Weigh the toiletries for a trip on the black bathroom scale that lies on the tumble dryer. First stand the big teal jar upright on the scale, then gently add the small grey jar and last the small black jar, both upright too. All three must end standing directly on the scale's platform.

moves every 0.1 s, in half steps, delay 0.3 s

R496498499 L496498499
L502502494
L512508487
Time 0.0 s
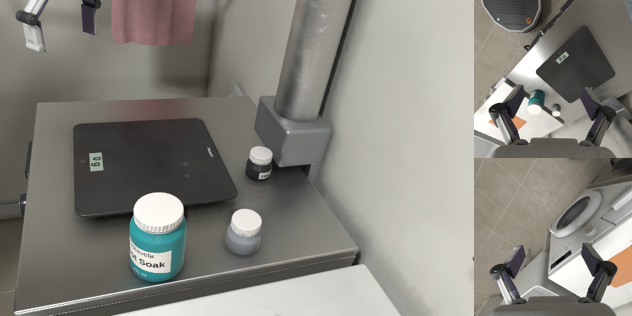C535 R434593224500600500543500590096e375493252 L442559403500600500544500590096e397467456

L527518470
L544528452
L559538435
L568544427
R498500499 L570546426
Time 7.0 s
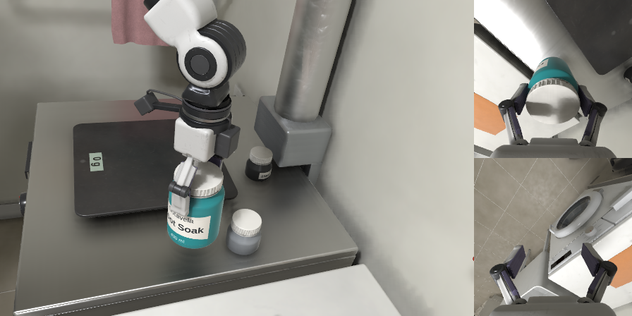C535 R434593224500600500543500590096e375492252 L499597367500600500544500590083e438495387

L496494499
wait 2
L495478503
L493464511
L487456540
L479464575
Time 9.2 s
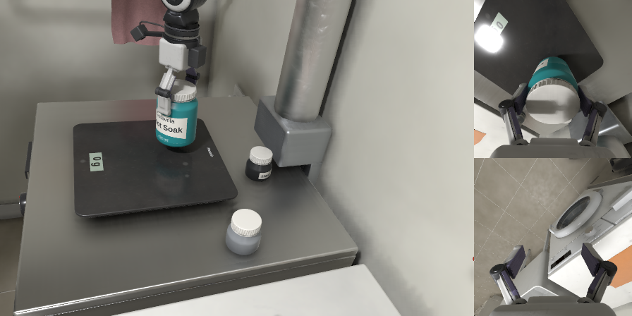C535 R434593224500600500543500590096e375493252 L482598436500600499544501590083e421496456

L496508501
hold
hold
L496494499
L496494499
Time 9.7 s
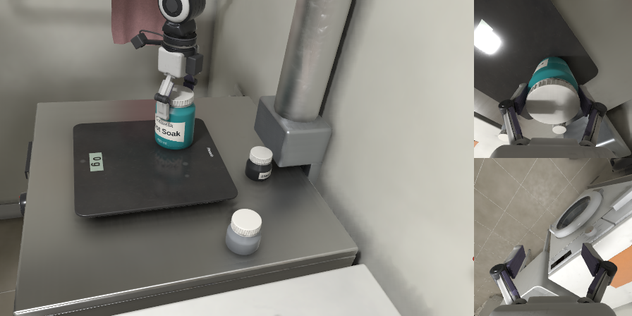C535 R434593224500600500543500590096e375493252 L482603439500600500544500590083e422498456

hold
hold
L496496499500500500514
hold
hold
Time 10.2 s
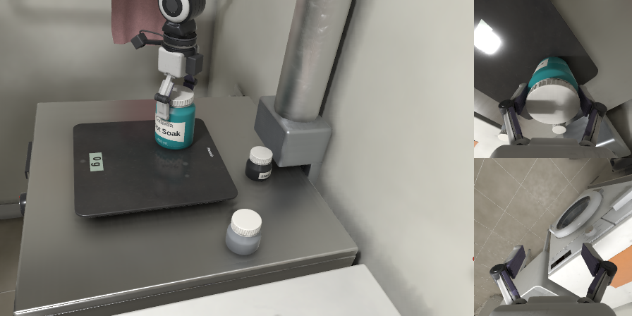C535 R434593224500600500543500590096e375493252 L482603440500600500544500590083e422498456

hold
hold
L496486501
L494470500501500498500
L498442493501498498500
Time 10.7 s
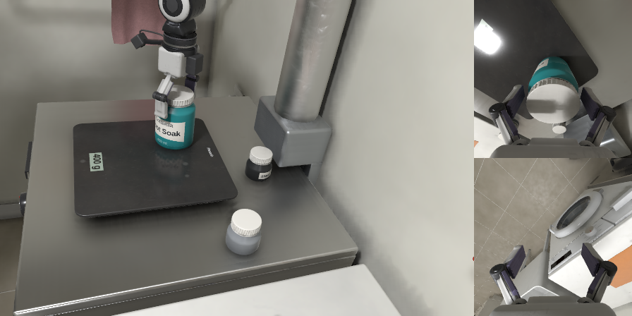C535 R434593224500600500543500590096e375493252 L482602439500600500544500590096e422498456

L503418480499494498500
L522422452497484495500
L540444424496474491500
L552478402497466489500
L556502393495466486500
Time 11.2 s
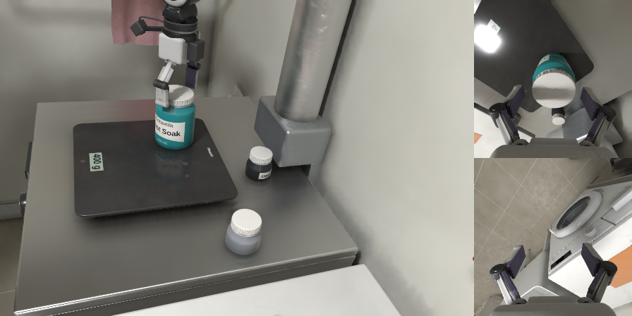C535 R434593224500600500543500590096e375493252 L483591437501600499541500591096e418492457

L558518394496464484500
L558524396496464484500
L555528397496464484500
L553530396497466482500
L553532396498466483500
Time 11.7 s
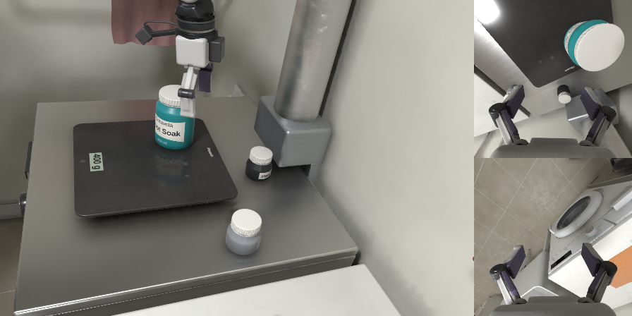C535 R434593224500600500543500590096e375493252 L498589412512599500511499599096e431486429

L555536397498466483500
L552538400500468484500
L550540408500470485500
L541540420499474487500
L531538440499478489500
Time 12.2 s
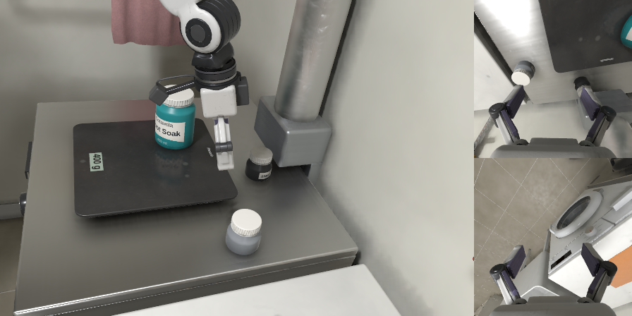C535 R434593224500600500543500590096e375493252 L511597390522597505485499599096e439495400

L516532463500486492500
L507528481
L500518494
hold
hold
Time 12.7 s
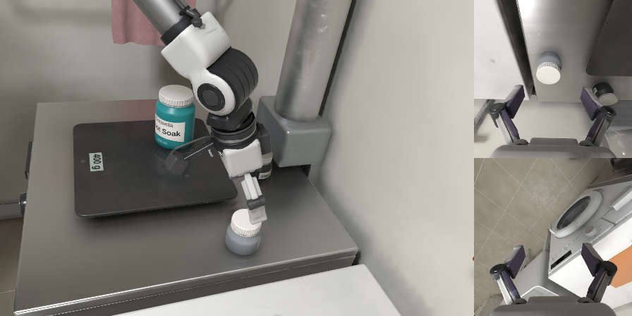C535 R434593224500600500543500590096e375492252 L520606374528595510467499594096e441508385

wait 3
L498498501
hold
L498498501
L498498501
hold
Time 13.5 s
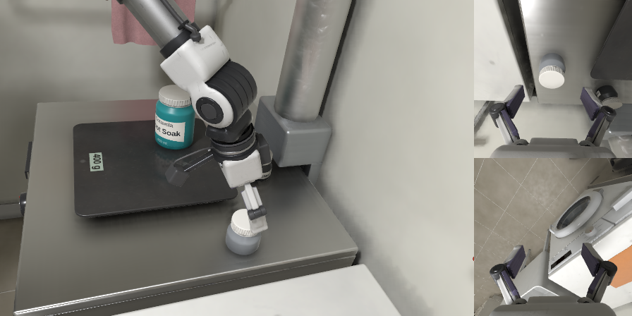C535 R434593224500600500543500590096e375492252 L520608374529595510467500594096e442510385

hold
L496514499
L497532497
L499552496
L501554496501500498488
L498546499
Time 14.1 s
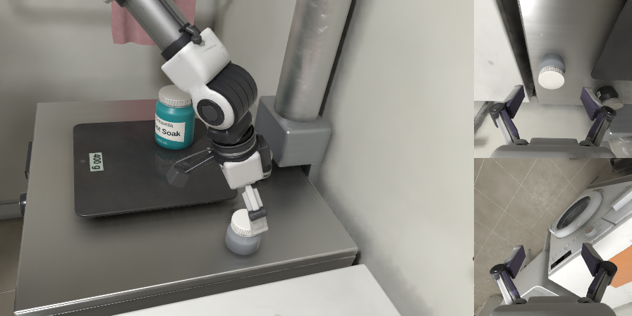C535 R434593224500600500543500590096e375492252 L520611374529595510467500594096e442512385

L496530501
L494512500
hold
hold
L496498499500500500460
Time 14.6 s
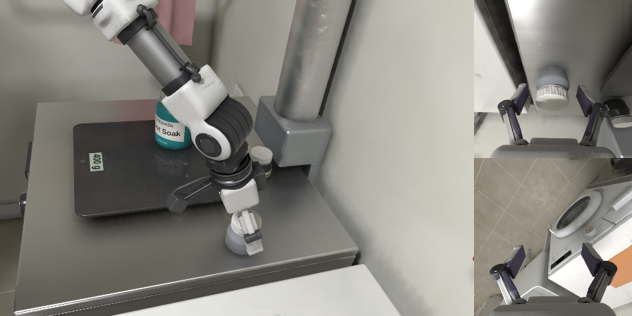C535 R434593224500600500543500590096e375492252 L521621374529595510467500594084e443521383

hold
hold
hold
L496494501
L496476501
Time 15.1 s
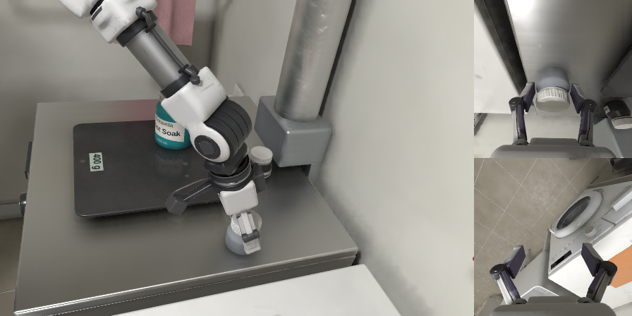C535 R434593224500600500543500590096e375492252 L521621373529595510467500594059e443521383

L498456501
L498438501
L496436501
L496454501
hold
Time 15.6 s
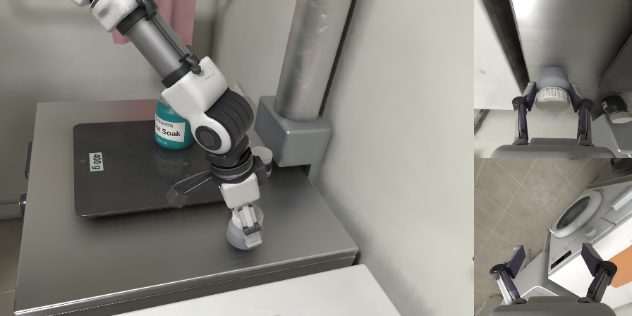C535 R434593224500600500543500590096e375492252 L521615374529595510467500594059e442516384

hold
hold
L496496499
hold
hold
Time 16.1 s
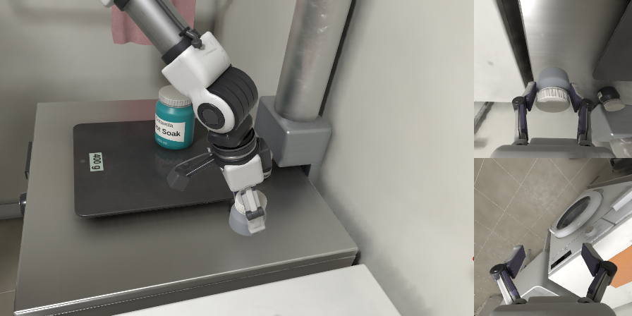C535 R434593224500600500543500590096e375492252 L521610374529595510467500594059e442512384

L494494498
hold
hold
hold
L490490508500498500500
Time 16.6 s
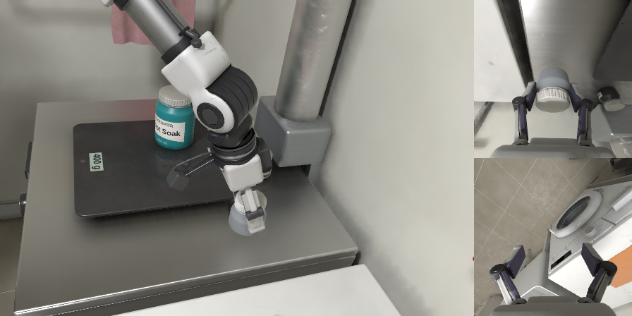C535 R434593224500600500543500590096e375492252 L521609373529595510467500594059e442511384

L480484519500494500500
L462480541500486500500
L446484560500478500500
L434492575500472500500
L427498584500468500500
L424504587501468502500
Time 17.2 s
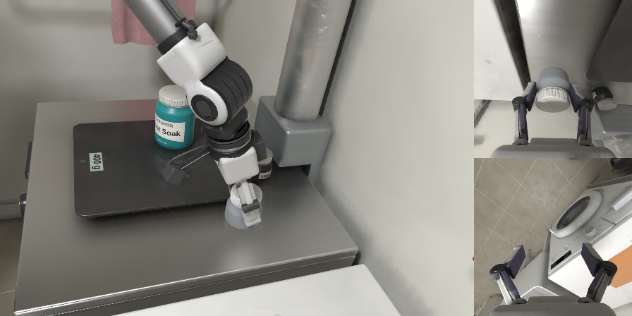C535 R434593224500600500543500590096e375492252 L516607378529595512462500592059e441503390

L422508586501468502500
L428512580501470502500
L435516571502472501500
L447518558502478501500
L459520545502482501500
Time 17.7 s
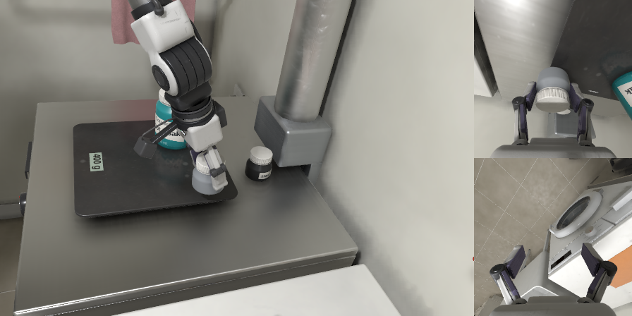C535 R434593224500600500543500590096e375493252 L499608398525595518440501580059e438494406

L474518528502488501500
L483518516
L492512506
L493508502
L496502499
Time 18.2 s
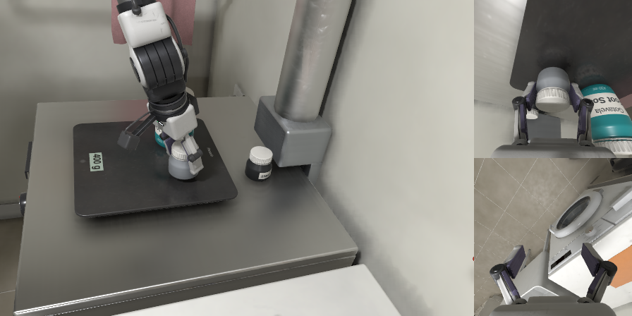C535 R434593224500600500543500590096e375493252 L489614410522595522428500569059e438495415

hold
hold
hold
hold
hold
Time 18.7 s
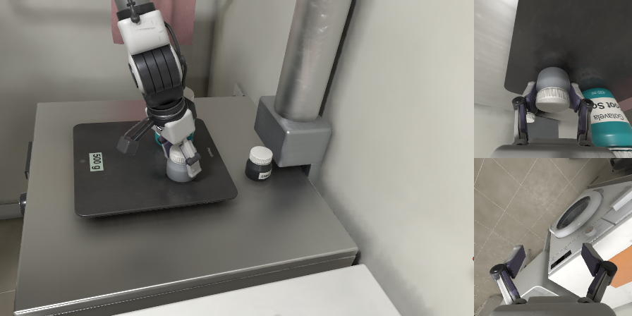C535 R434593224500600500543500590096e375493252 L489615410522595522428500570059e438496414

L496500501
hold
hold
L496496499
hold
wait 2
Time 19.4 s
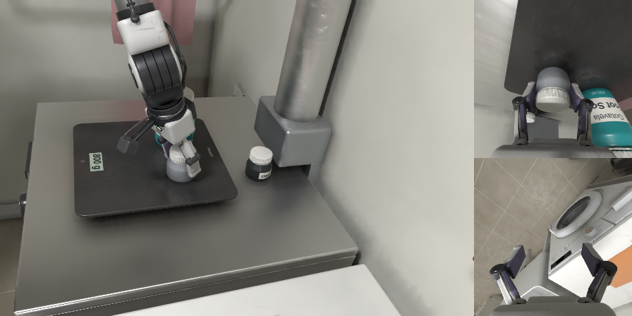C535 R434593224500600500543500590096e375493252 L489615410522595522428500570059e438496414

L496498499500500500519
hold
hold
hold
L496496501500500500518
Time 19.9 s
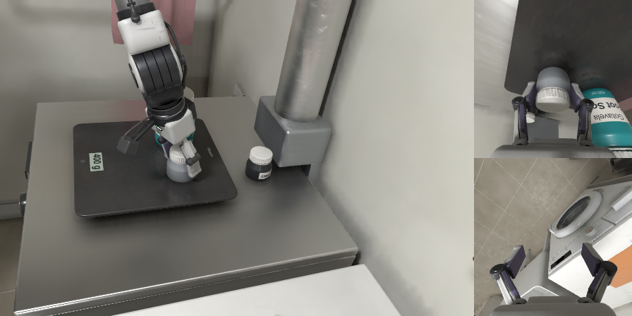C535 R434593224500600500543500590096e375493252 L489615410521595522428500569074e438496414

L498488501
L499476502
L509456505501500498500
L526434509503500497500
L553430519504500495500
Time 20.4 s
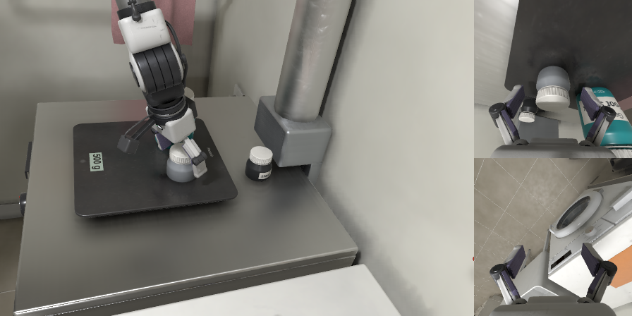C535 R434593224500600500543500590096e375493252 L490614410521595522428500570096e438495415

L576442527505500495500
L594466534508500494500
L604488537508500494500
L602506536508500492500
L592516534507500491500
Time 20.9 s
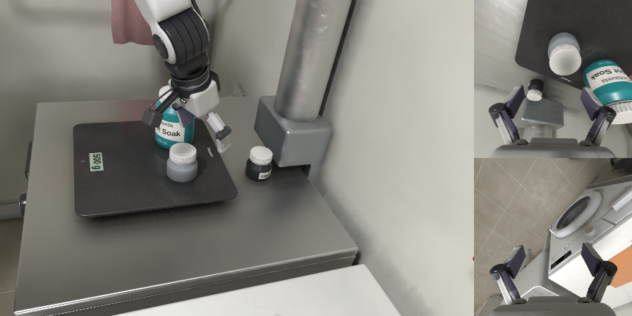C535 R434593224500600500543500590096e375493252 L504600415524594525428500570096e437493417

L577522528507500491500
L558524522506500493500
L537524514
L519520507
L506514502
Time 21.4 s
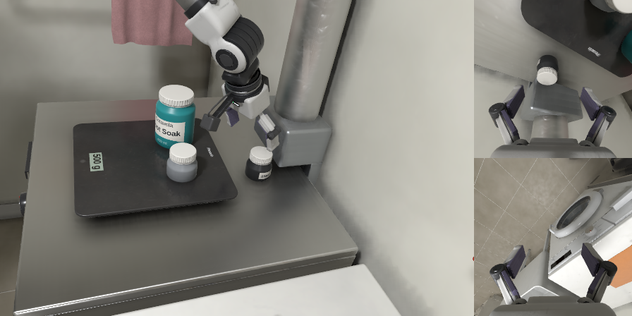C535 R434593224500600500543500590096e375492252 L525605423527591530428499569096e443512410

L498504499501500496500
hold
hold
hold
L498514499
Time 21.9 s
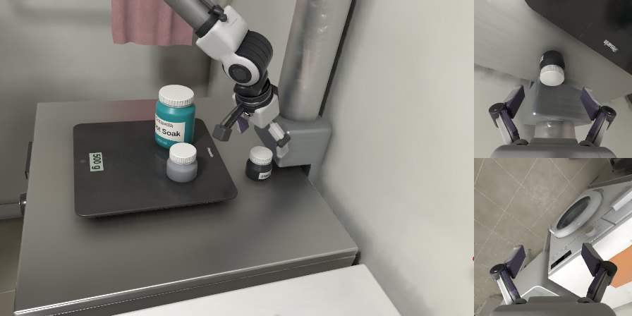C535 R434593224500600500543500590096e375492252 L529608424529591531428500569096e444517409

L499532498
L499550498
L499554498500500500484
L496546499
L494528498
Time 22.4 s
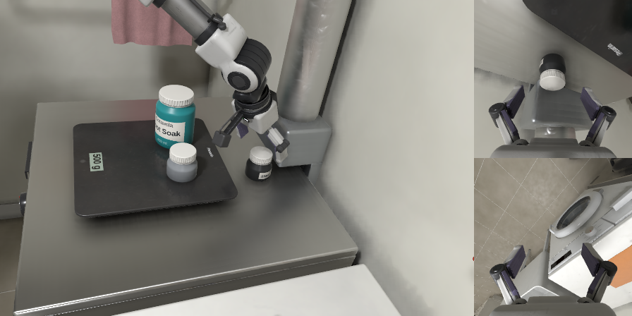C535 R434593224500600500543500590096e375493252 L529613424529591531428500569096e445523407

L494510498501502498500
hold
hold
L494496500500500500460
hold
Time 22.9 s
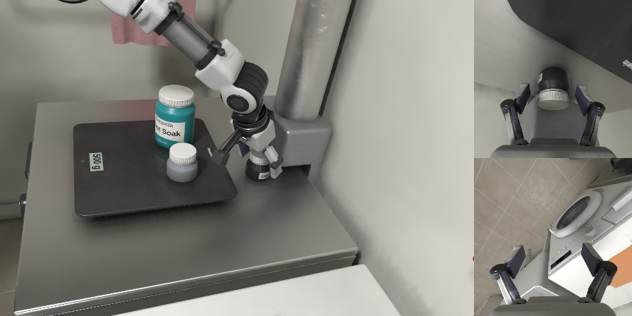C535 R434593224500600500543500590096e375492252 L529621424529591531428500569080e445530406

hold
hold
L494494498
L490478497
L487456496
L481438495
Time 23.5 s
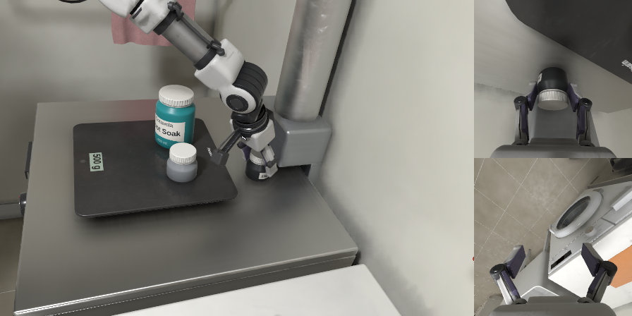C535 R434593224500600500543500590096e375493252 L529621424529591530428500569055e445530406

L479434494
L483454495
hold
hold
hold
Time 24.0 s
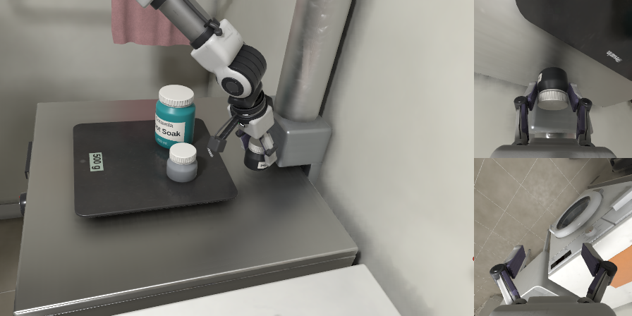C535 R434593224500600500543500590096e375492252 L527610423530591530428500570055e444516409

hold
hold
L494490500
hold
hold
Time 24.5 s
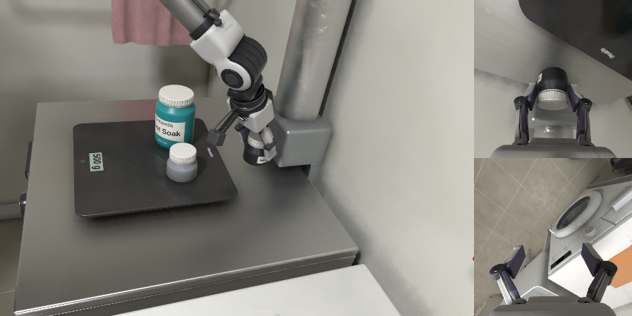C535 R434593224500600500543500590096e375492252 L526610423529591530428500569055e444516409

hold
L494482498
L492464498
L479438492500498500500
L463424484500494500500
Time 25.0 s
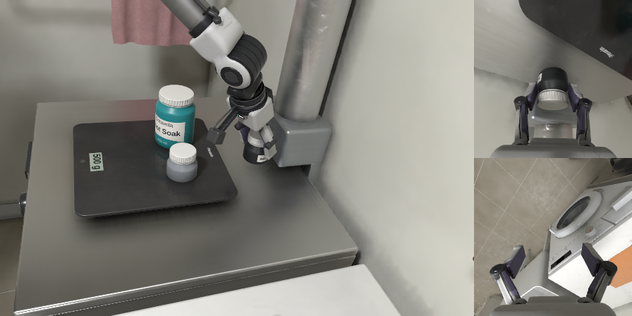C535 R434593224500600500543500590096e375493252 L526609423529591531428500569055e444515409

L435428472500490500500
L411444461500486500500
L394464454499484502500
L389476451499482502500
L389488451501482502500
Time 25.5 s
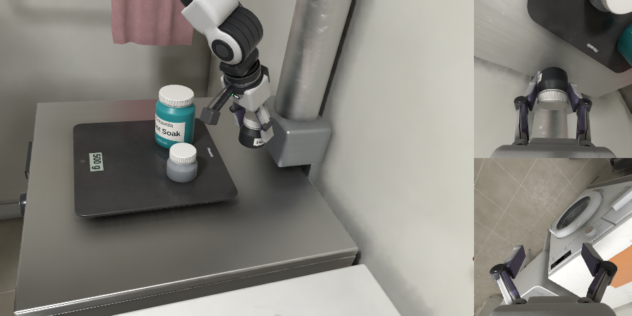C535 R434593224500600500543500590096e375493252 L518595419529590531425501567055e439496412

L389494451501482502500
L389502451499482502500
L389508451499482502500
L391522453499482502500
L398536455499484504500
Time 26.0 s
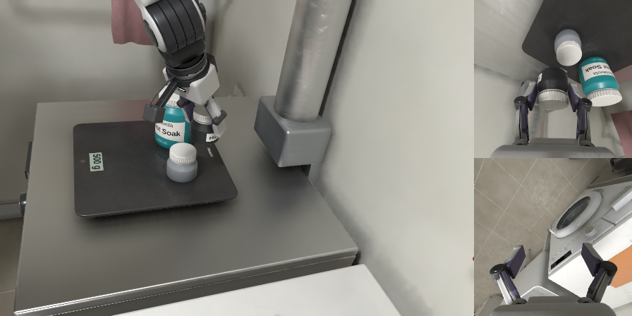C535 R434593224500600500543500590096e375493252 L493591407525590535417501556055e432481409

L420558466499488504500
L446576479499492502500
L470578490
L487566496
L494546498
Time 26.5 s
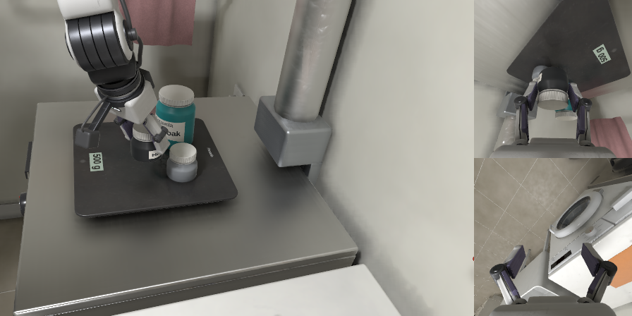C535 R434593224500600500543500590096e375493252 L471600397519590538411500545055e432482395

L496530501
L496516501
L496510501
L496504499500498500500
hold
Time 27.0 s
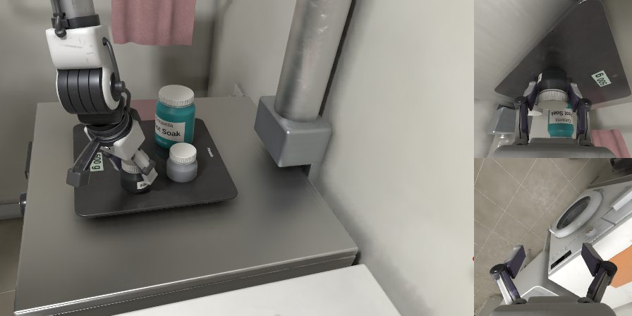C535 R434593224500600500543500590096e375492252 L469614396519591538410500544055e436490391

L496498499500500500500
L498498501
hold
L498498501500500500519
hold
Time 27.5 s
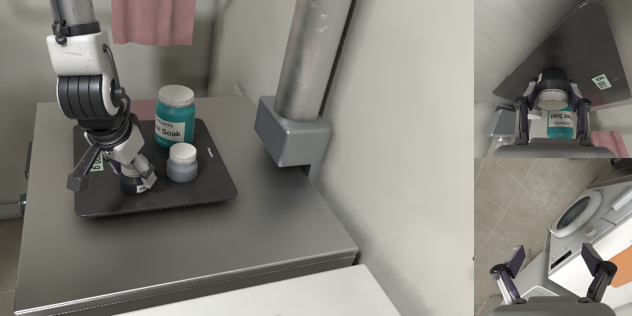C535 R434593224500600500543500590096e375493252 L469615396518591538410500544055e437491391

hold
hold
L496490499500500500522
L495476496
L491450489
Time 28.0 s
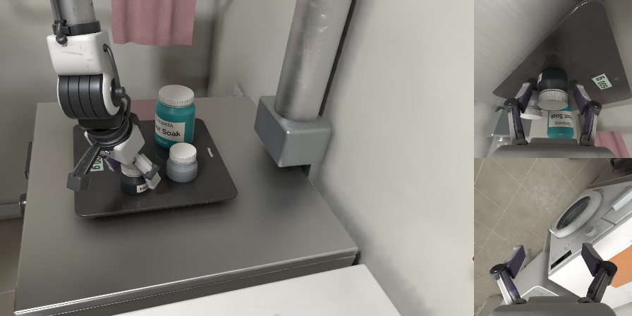C535 R434593224500600500543500590096e375493252 L469615396518591538410500544074e437491391

L486422477
L479402465
L473392453
L471396448
L473404449
